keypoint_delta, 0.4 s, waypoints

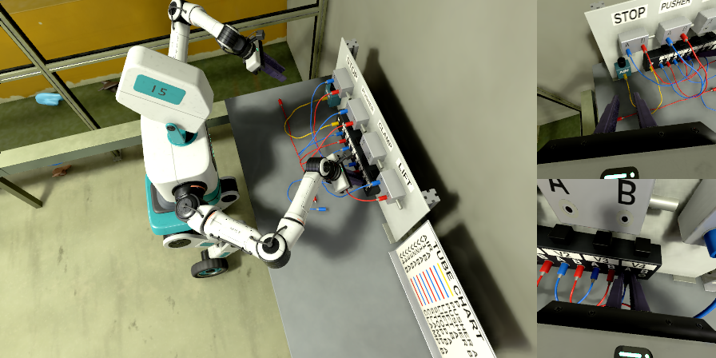R 290 1175 569, 65 74 17, 26 0 -97, 14. L 14 1012 939, 67 74 6, 9 0 -100, 34. Base. Camera 2109, -3 90 44, 100 3 0

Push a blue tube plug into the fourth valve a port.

R497499500496500513503500486 L499500500 B500500500
